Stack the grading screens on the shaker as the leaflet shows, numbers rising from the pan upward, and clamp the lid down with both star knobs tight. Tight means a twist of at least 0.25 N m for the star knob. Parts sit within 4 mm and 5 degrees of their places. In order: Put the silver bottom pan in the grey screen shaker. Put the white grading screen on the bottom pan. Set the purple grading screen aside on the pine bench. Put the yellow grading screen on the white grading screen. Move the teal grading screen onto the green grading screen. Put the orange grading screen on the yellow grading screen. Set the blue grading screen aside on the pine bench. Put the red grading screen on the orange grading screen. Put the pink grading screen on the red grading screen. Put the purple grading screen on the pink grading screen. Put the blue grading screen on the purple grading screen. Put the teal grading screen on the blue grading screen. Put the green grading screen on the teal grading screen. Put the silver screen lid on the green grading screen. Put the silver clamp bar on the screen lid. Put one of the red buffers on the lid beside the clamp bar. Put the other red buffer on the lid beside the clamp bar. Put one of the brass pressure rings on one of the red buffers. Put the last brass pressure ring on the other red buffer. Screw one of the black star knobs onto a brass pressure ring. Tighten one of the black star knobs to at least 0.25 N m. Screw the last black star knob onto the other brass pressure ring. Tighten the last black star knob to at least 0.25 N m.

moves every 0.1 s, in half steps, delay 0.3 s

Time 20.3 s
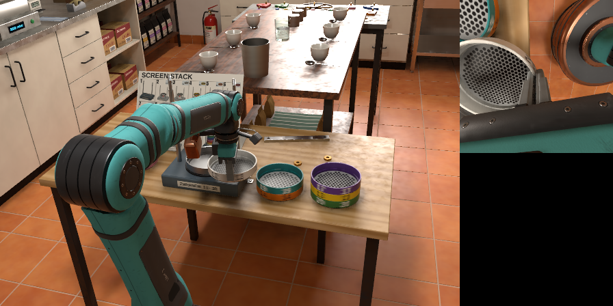C530 R483689542501600500494500400003

R458516630502514502500
R480520610502522502500
R492520584502522502500
R499516556502518502500
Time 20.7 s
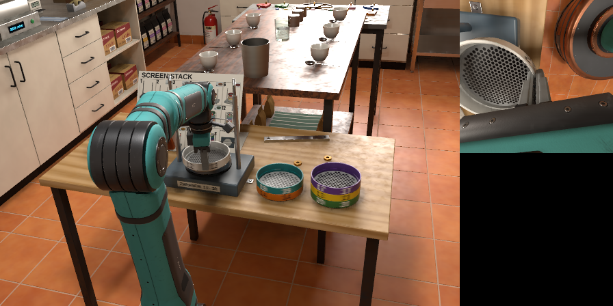C530 R467689562501600499499499400003

R501510532502512500500
R502504514
hold
hold
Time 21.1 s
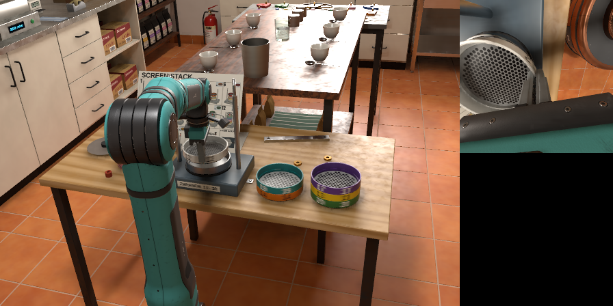C530 R466692575500600499487499401003

hold
hold
hold
hold
R502496498
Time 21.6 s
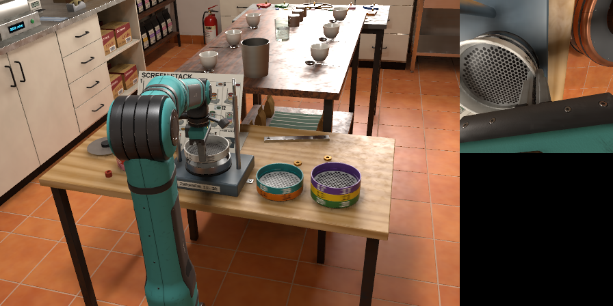C530 R466693576500600500486500401003

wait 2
R502504498502500500500
R502510498
R502518498
R502520498
R502520498
R500518498
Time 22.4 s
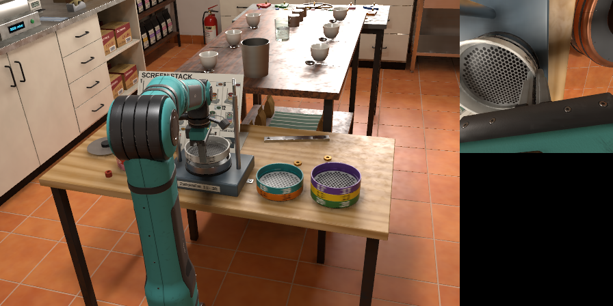C530 R466695576500600500486500401003

R500512498
hold
hold
hold
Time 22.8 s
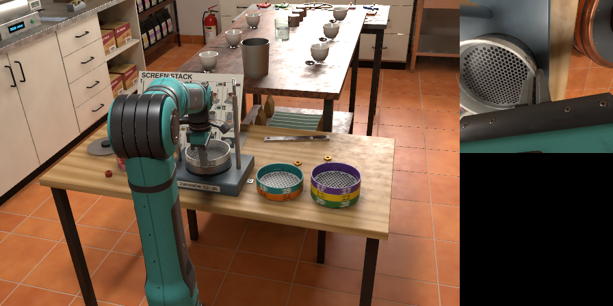C530 R466698576500600500486500401003

R500498498500500500524
hold
hold
hold
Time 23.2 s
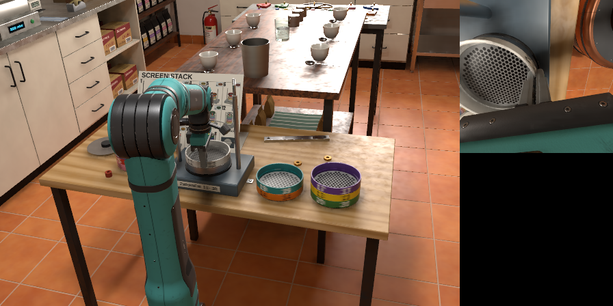C530 R466698576500600500486500401004

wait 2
R500486498
R500474498
R502456498
R503446495
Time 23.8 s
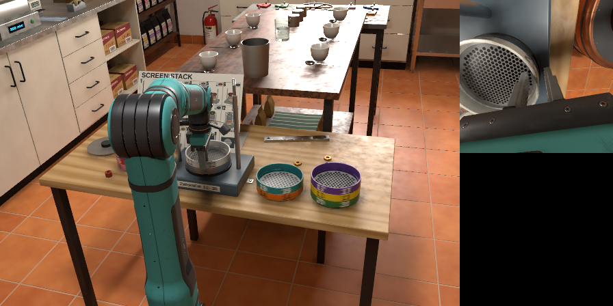C530 R466698576500600500486500401027

R514442488500502500500
R529444478
R556462457500506500500
R582480439500510500504
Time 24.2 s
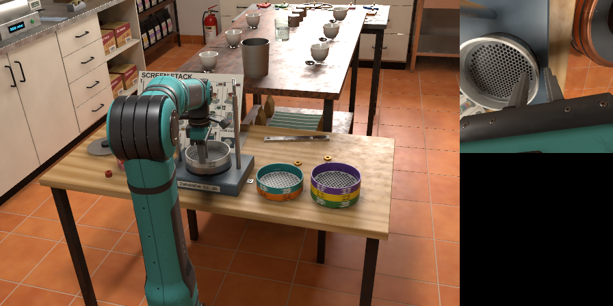C530 R467691576500600500486500401027

R610494424500516500500
R628500419500518500500
R639504418500522500500
R646508420500526500500
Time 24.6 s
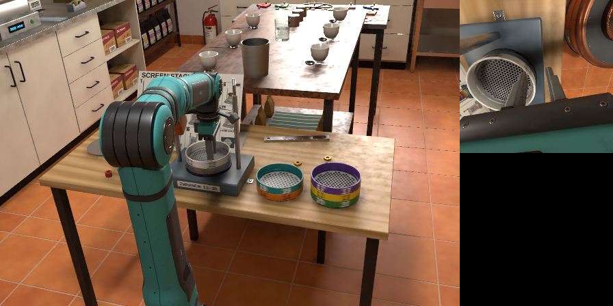C530 R478687568500600500481500402031

R649512429500532498500
R651512439499538498500
R650512450499544496500
R651512462498548496500
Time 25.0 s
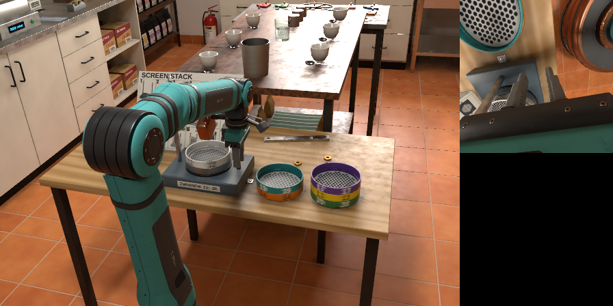C530 R501688556499600501468500405031

R649514473498554496500
R647514484499556498500
R636514489499556498500
R626512492499554498500
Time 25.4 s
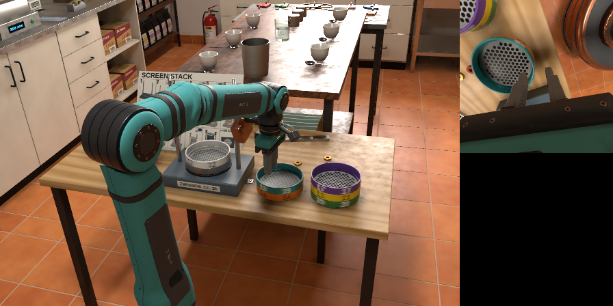C530 R525690549499600501445500416031

R606510494499546499500
R586508496500538497500
R561506498500528497500
R541504498500520497500
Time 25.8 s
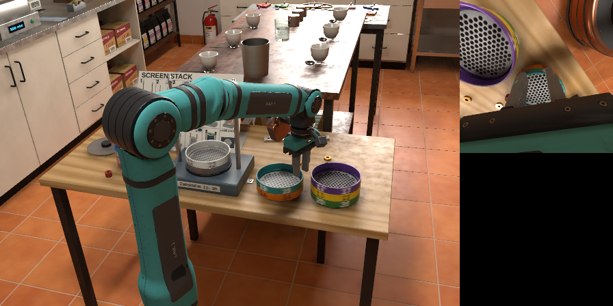C530 R545692548499600500423499436031

hold
hold
R503498499
hold
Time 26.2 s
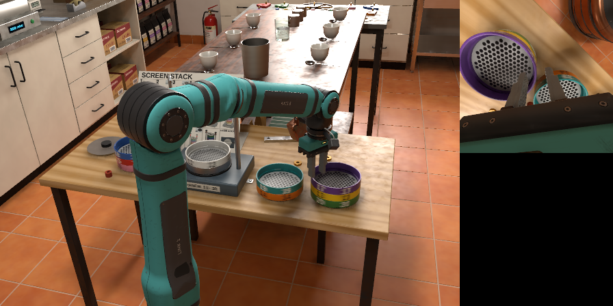C530 R554693548500600500415500447031

hold
R498508499
R498518499
R499530497
R499536497
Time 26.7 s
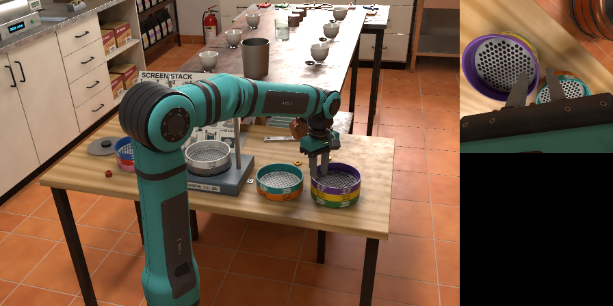C530 R554693548500600500415500448031

R498540496
R498540499
R498534499
R498526499
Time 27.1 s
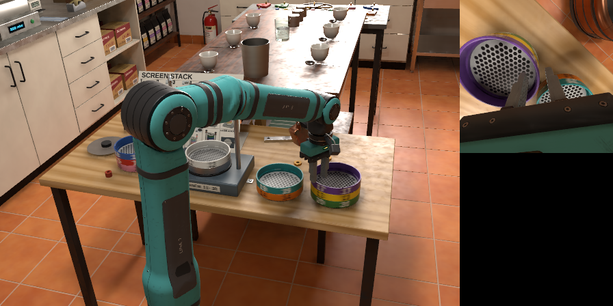C530 R554699548500600500415500448031

R498516499
R498506499
hold
hold
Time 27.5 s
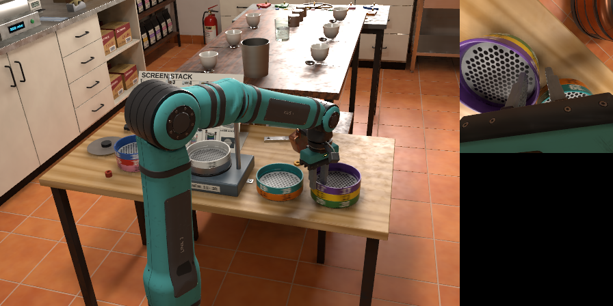C530 R554704548500600500415500448031

hold
hold
R498498499
hold
hold
R497498501500500500470
hold
R498498499
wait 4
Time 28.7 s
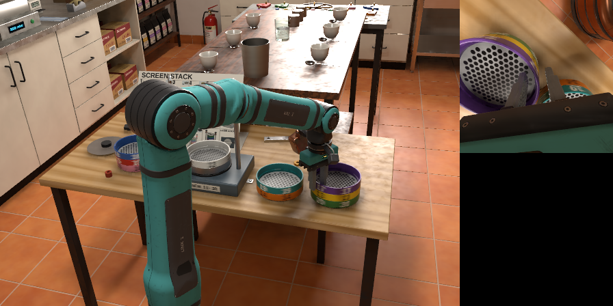C530 R554705548500600500415500448031

hold
R498492499
R498480499
R501462503
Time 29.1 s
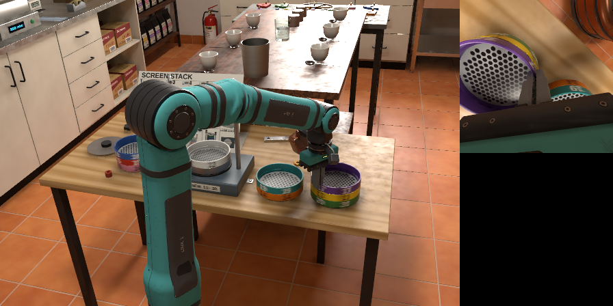C530 R554705548500600500415500448003

R505444508
R518444525
R532458548
R555474578500498500500
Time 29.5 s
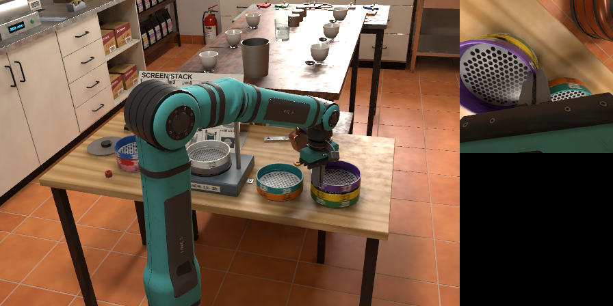C530 R554700548500600500415500448003

R573486606
R588492624501496498500
R593500631501496498500
R588516626
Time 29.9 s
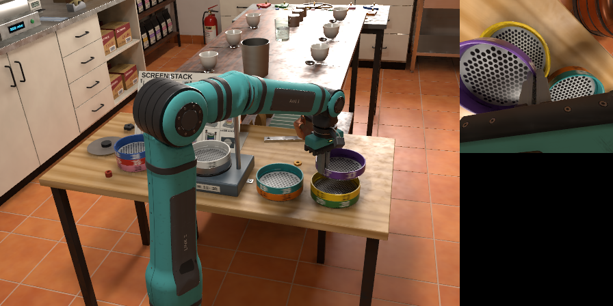C530 R561695558499600500415499447003

R580540613501500498500
R568560598
R557572582503504499500
R542576560
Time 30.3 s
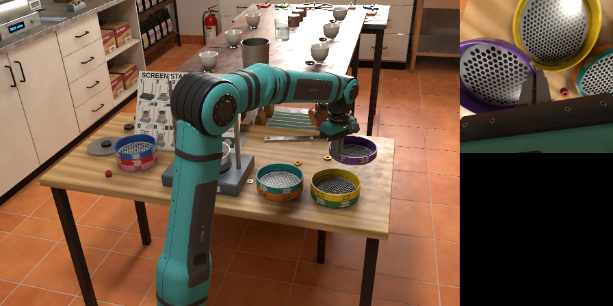C530 R576697579499600499416499446003

R525578535
R513566517
R504550505
R502528501
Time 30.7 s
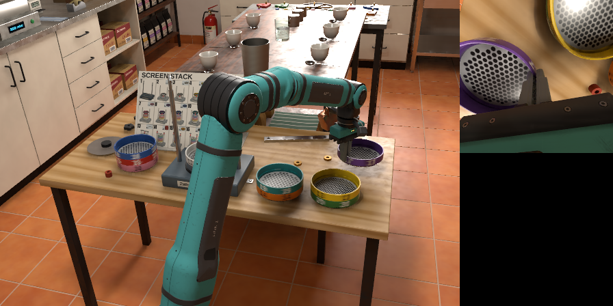C530 R584709590499600500415499447003

R498514499
hold
hold
hold
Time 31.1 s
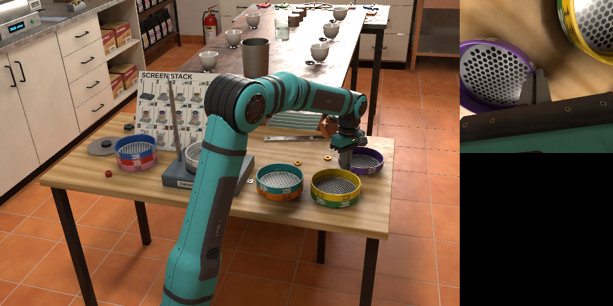C530 R585716591499600500415500447003

R498498499500500500523
hold
hold
hold
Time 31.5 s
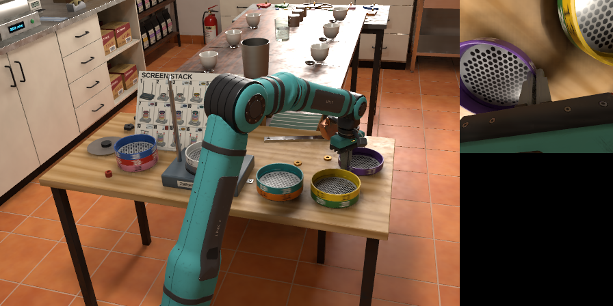C530 R584717591500600500415500447014

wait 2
R500486500
R498472499
R499454497
R499440494
R496430483500492500500
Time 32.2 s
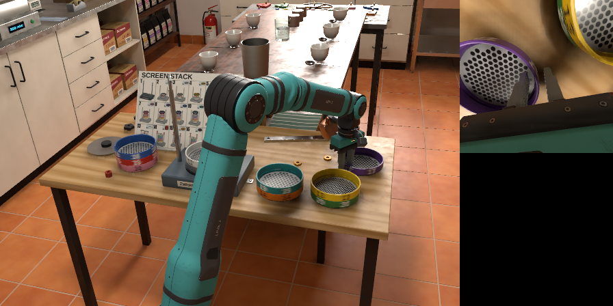C530 R584715591500600500415500447026

R491426469500482500504
R482434439500464500500
R472448412500450500500
R464468387500438500500
